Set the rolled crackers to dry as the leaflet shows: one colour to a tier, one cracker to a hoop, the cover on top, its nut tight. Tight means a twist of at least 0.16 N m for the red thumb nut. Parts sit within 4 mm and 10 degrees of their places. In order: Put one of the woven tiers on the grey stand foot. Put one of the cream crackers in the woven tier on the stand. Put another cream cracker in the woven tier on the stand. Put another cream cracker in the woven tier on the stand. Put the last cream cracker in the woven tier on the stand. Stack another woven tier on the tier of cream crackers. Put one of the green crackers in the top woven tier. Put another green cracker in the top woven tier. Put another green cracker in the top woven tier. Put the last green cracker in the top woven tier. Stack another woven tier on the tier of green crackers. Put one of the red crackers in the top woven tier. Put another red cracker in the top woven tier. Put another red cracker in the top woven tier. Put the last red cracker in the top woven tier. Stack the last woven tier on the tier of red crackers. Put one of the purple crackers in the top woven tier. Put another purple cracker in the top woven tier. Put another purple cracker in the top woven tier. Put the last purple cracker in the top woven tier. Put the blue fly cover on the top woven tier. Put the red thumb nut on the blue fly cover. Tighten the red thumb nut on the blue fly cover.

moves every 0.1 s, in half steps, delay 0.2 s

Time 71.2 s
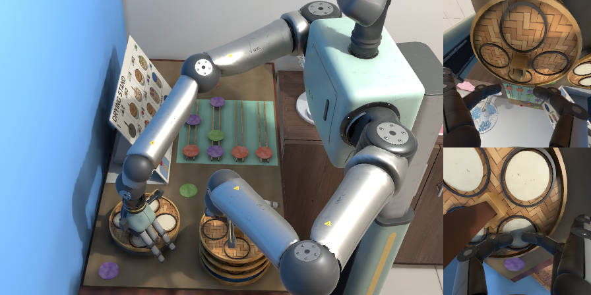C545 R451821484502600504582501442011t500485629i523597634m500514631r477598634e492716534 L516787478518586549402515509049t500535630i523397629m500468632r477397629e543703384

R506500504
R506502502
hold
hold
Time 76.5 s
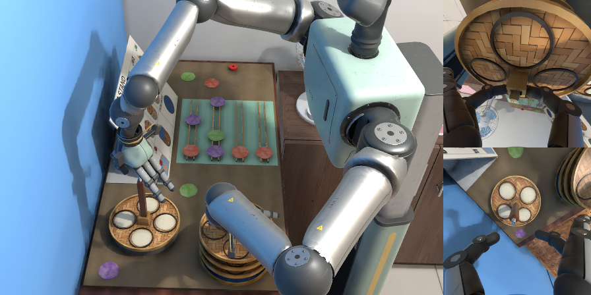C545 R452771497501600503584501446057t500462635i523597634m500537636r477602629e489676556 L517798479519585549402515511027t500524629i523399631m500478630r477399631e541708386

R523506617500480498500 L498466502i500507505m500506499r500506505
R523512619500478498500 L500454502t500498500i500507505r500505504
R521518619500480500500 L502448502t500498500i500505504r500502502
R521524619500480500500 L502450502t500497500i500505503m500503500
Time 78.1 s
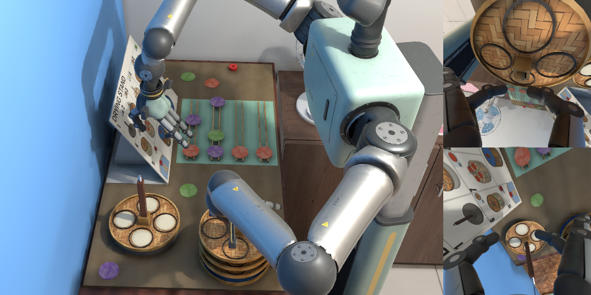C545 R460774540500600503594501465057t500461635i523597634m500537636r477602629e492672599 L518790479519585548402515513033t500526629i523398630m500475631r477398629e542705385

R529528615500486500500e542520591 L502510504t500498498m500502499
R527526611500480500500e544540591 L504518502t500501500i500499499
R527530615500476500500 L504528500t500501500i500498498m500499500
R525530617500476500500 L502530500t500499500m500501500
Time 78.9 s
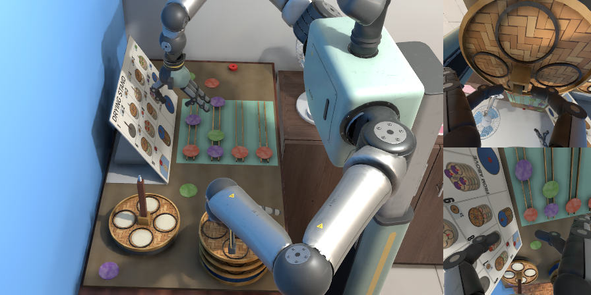C545 R470786588500600501599501487057t500461635i523597634m500537636r477602629e514686639 L518796480520585548402515513040t500530629i523399630m500472631r477397629e541708386

R521528607500476500500 Lt500491500i500498498m500510500
R521528609500476500500e569554540 L502500498t500491500m500505500
R519526612500476500500e565550530 Lt500503499m500501499
R517526614502476500500e553536521 Lt500503498i500498498m500504497r500501501
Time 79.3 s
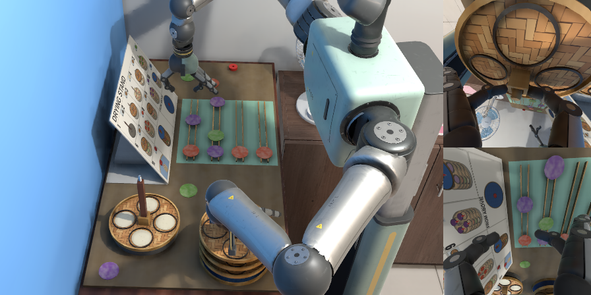C545 R475793612500600500600500505057t500461635i523597634m500537636r477602629e532697652 L518798480520585548402515513028t500524630i523400631m500479631r477397629e541709386

R509530616502476500500 L504502498t500501497i500501501m500508496r500506505
R503534614500476500500 L502500498t500498498i500505504
R493538608500476500500 L500494498t500495498i500507505m500506498r500506505
R481540601500476502500 L500486498i500507505m500506499r500506505
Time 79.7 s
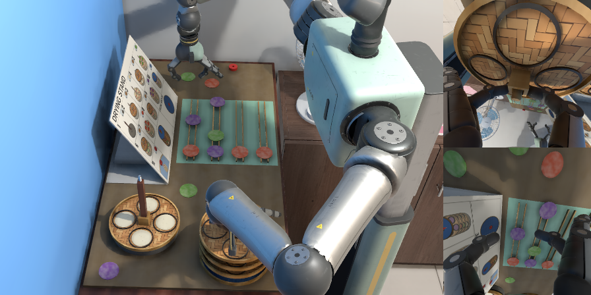C545 R478799637500600499597500522057t500461635i523597634m500537636r477602629e544707658 L518798480519586548402515513027t500525629i523401632m500481629r477399630e541709386

R462540587502476502500 L502480498i500507505r500506505
R444538570502478500500e421498470 L504474498t500495499i500507504r500507505e500494502
R419540544500478500500 L504470498i500507504m500507497r500507504e502480500
R401546521500476500500 L502464498i500505503r500505503
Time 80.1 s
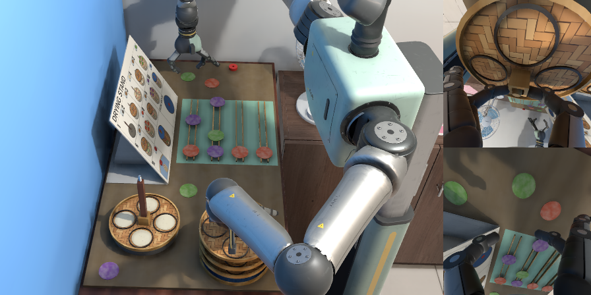C545 R474808660500600498592500539057t500461635i523597634m500537636r477602629e540706656 L518795480519585548402515512025t500524629i523409638m500481630r477406636e541708385

R390538499502476502500 L500458498t500495498i500506503r500506503
R396532485502478502500 L502458498r500506504
R411528474500480502500e393574383 L504470498
R429526472500484502500e415584380 L502478498500498500500i500504502r500504502
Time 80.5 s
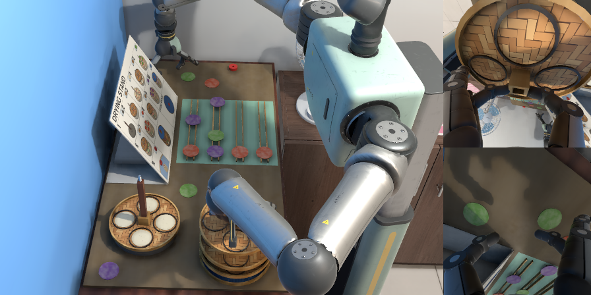C545 R454818667501600498584500554057t500461635i523598634m500537636r477603629e515711642 L518788480519586548402515512025t500524629i523416642m500482630r477413641e543704385

R447522473e449574403 L494476502500490500500r500501500
R463512481502496502500e474554437 L482470506500480498500
R486504488 L464462513500466500500r500501500
L445456520500452500500
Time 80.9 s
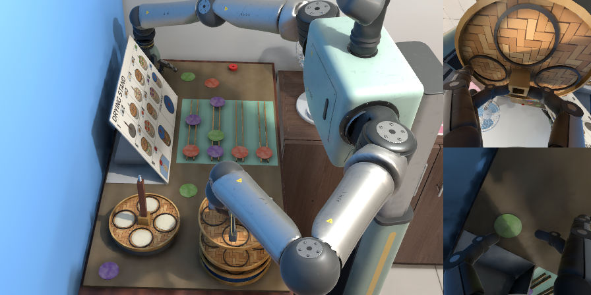C545 R438824662501600498577500563057t500461635i523597634m500537636r477602629e498726620 L517782480518586549402515509025t500524629i523421645m500482630r477419644e544701384

L425452526500440500500r500503501
L411450530500434500500
R502498498 L403450535500430502500e461478527
L403450537500430502500e449472541
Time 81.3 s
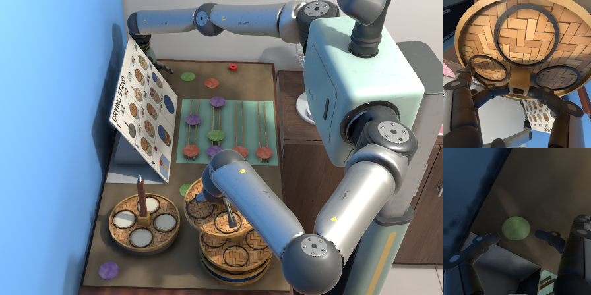C545 R435825660501600498577500564057t500461635i523598634m500537636r477603629e496729616 L505774484501586552404516476025t500524629i523422645m500482630r477421644e543699385

L405452541500430500500e439468552
L409462540500434500500e434466566
L407482535500436502500
L403502527500436502500
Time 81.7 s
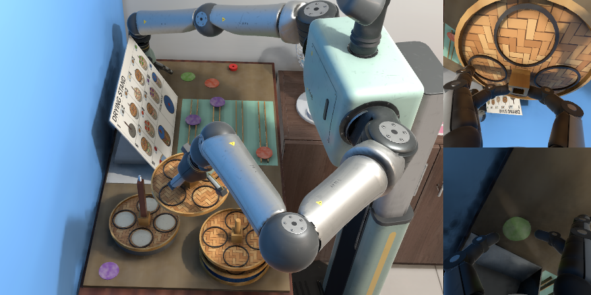C545 R435825660501600498577500564057t500461635i523598634m500537636r477603629e496729616 L482763492476586545429516432025t500524629i523422645m500482630r477422645e533693393

L410516518500440502500
L422518512500450502500
L446518507500464502500
L468516503500476500500
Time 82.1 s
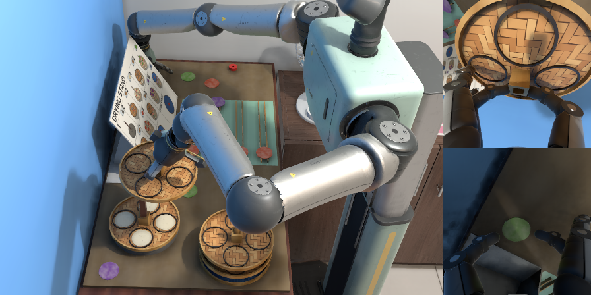C545 R435825661501600498577500564057t500461635i523598634m500537636r477603629e496729616 L461763499458586530467516407025t500524629i523422645m500482630r477422645e519690409

L488510500
L500502498
L504500498500500502500
hold
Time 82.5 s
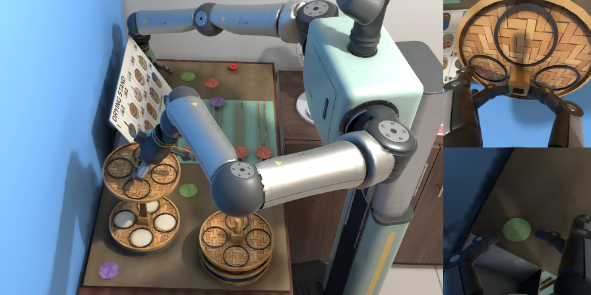C545 R435825661501600498577500564057t500461635i523598634m500537636r477603629e496729616 L452766500453586521486516402025t500524629i523422645m500482630r477422645e514692418

L504498498
hold
hold
R508496494 L504498496
R508494490 L504496494
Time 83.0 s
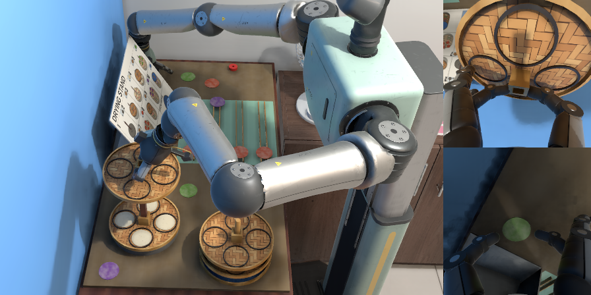C545 R435825661501600498577500564057t500461635i523598634m500537636r477603629e496729616 L452766500452585521486516402025t500524629i523422645m500482630r477422645e514692417

R508492490
R508494494
hold
hold
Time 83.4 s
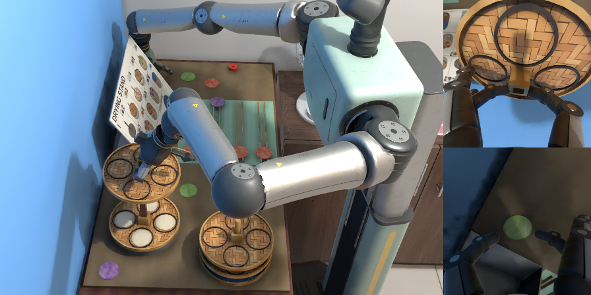C545 R435825659501600498577500564057t500461635i523598634m500537636r477603629e496728617 L452766500452585521486516402025t500524629i523422645m500482630r477422645e514692417

hold
L500500496498498496500t500496498m500506498r500501500
L494500496494498492500
L490500496494500492500
L494502496496500494500i500499499r500499500e492492518
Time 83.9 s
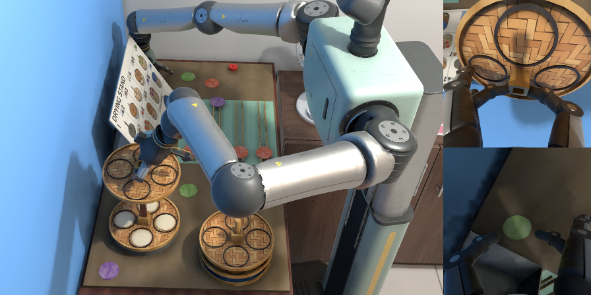C545 R435825660501600498577500564057t500461635i523598634m500537636r477603629e496728617 L452766500453586520486515402025t500524629i523422645m500482630r477422645e514692418

L500506496r500498499
L504508498i500498499r500498499
L504508498i500498499r500498499
L502508498
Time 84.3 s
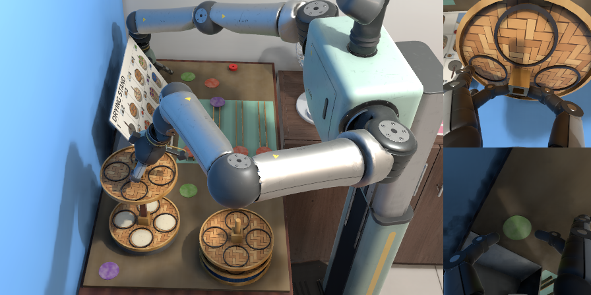C545 R435825660501600498577500564057t500461635i523598634m500537636r477603629e496728617 L450767499457589517487513402025t500524629i523422645m500481631r477422645e512690421

L502510498
L502512498
L502510498i500498499m500505498r500498499
L502510498
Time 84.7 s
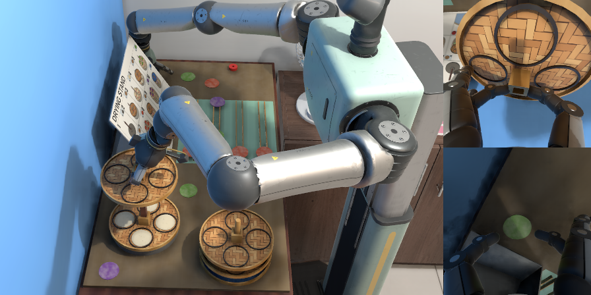C545 R435825660501600498577500564057t500461635i523598634m500537636r477602629e496728617 L450770499457589517487513402025t500524629i523420644m500481631r477420644e512692421

L504508498
L504508498
L504510498
L502510498
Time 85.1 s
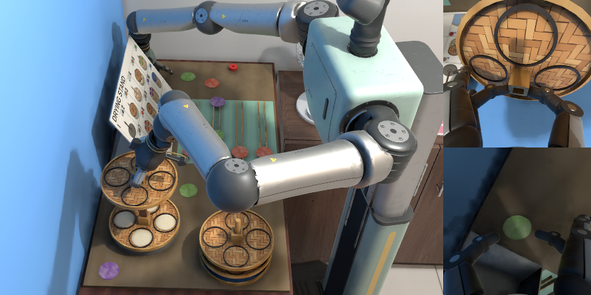C545 R435825660501600498577500564057t500461635i523597634m500537636r477603629e496728617 L450772499457589517487513402025t500524629i523419643m500481631r477419643e512693421

L502510500
L504506500
hold
hold
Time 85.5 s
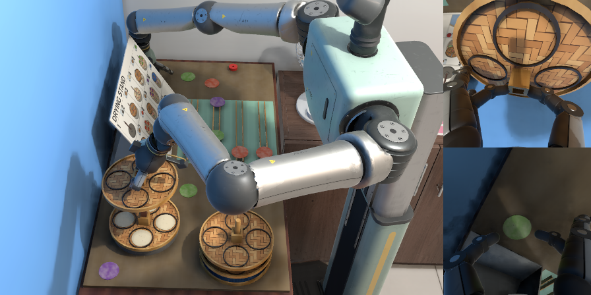C545 R435825660501600498577500564057t500461635i523598634m500537636r477603629e496728617 L450775499457589517487513402025t500524629i523418643m500481631r477419643e511695421

R506498498 L504502498
R506506500 L504520498500500504500
R506514500 L504540498502500508500
R506516498 L504552498502500510500
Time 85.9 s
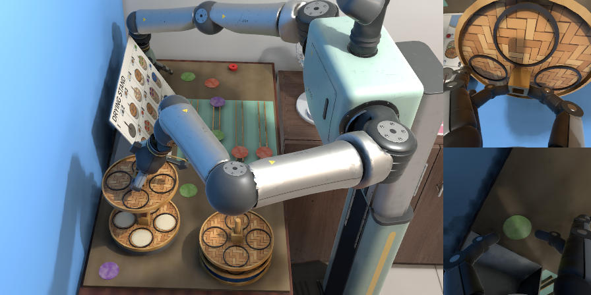C545 R435825660501600498577500564057t500461635i523598634m500537636r477603629e496728617 L450776499457589517487513402025t500524629i523418643m500481631r477419643e511695421

R506512496 L502558498500500510500e498534500
R506506496 L502562498500500508500
R504504496t500502498m500498498 L502568500500500508500
R506506498t500502500m500497500 L500570500
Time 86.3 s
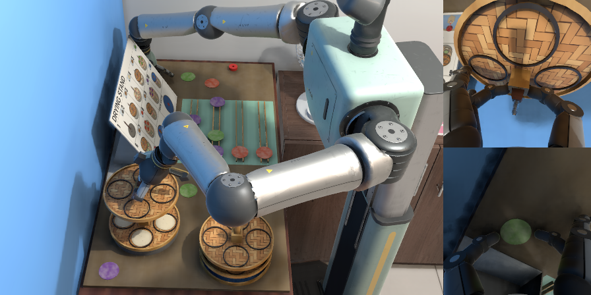C545 R435829660501600498577500564057t500462635i523598634m500537636r477603629e497732616 L450786499452586518486513402025t500524629i523418643m500481631r477419643e511702420

R506508498t500505500i500502498m500493499r500495504 L500564500
Rt500504500i500499501m500493499r500494505 L502556500502500502500
R508508498i500497502r500494505 L502544500e500522506
Ri500497502r500494505 L504528500e500514506
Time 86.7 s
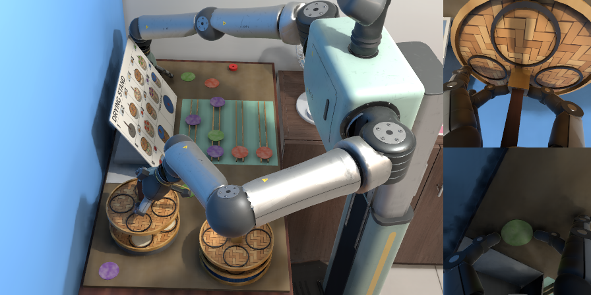C545 R435829660500600498577501564053t500463633i523597634m500534635r477602630e497732615 L450801499449584518486512402025t500524629i523418643m500481631r477419643e511712421

Rt500503500i500496503m500498499r500494505 L502512500
Rt500502499i500493505r500493505 L502506500
R510502498t500503499m500499499r500495504 L502504500t500498499m500505498
R514490502i500495503m500498499r500497502 Lt500499500m500502499
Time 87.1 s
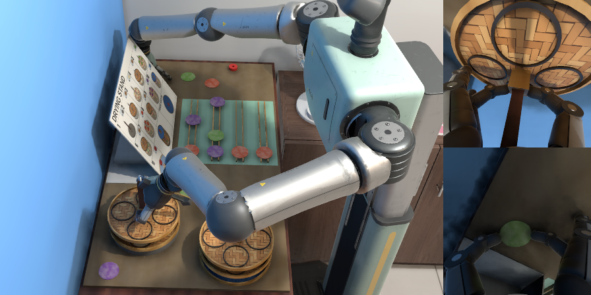C545 R435830660500600499577501564046t500466632i523595635m500529634r477595636e497733615 L450808499448583518486513402025t500524629i523418643m500481631r477419643e511715421

R518474508t500503499i500496503m500498498r500497502 Lt500501500m500499500
R536458517498502502500t500502499i500496503 L504500498
R557444520498504500500i500496502m500497498r500498501 L506496498
R575434518t500502499i500501500r500498501 L508492498
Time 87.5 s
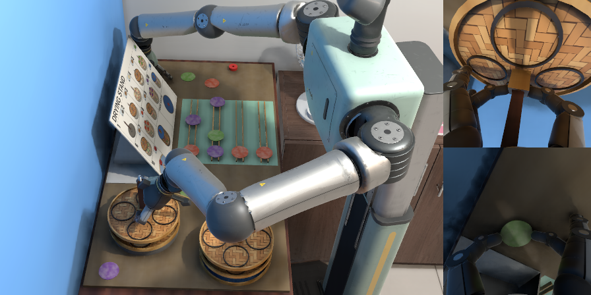C545 R437828661501600499577500564046t500467631i523591639m500530633r477591639e497730617 L450809499448583518486513402026t500525628i523418643m500481630r477419643e511716421

R586432516500504500500i500501499r500497501 L510488498t500503500m500498500
R594432505500504500500i500498501r500497502 L516484496500504500500t500507501i500495497m500492500r500495498
R598434489498504498500t500502499i500497502r500496502 L526478491500510500500t500511501i500488493m500489500r500487493
R595442465496506498500i500497502r500496502 L536470487500520500500t500510503i500487492m500489501r500485490
